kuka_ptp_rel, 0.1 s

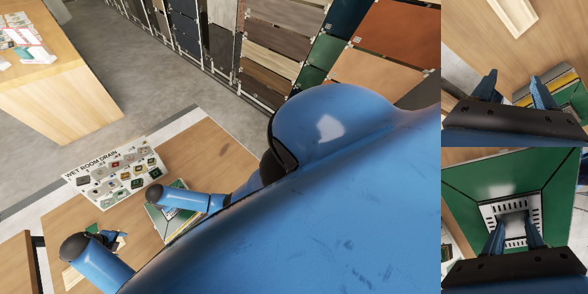R joints -41 6 93 0 -99 -49, 377 41 124, 0 0 -100, -100 0 0, 39. L joints 15 -8 117 0 -108 -155, 369 293 171, 0 0 -100, 65 -76 0, 66. Torso joints 845. Base. Camera 83 -46 942, 41 -36 -84, -66 -75 0

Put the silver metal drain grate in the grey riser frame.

R: PTP_REL {A1 0.01, A2 -0.05, A3 -0.51, A4 0.00, A5 0.55, A6 -0.01}
R: GRIP(42.9)
L: GRIP(66.7)
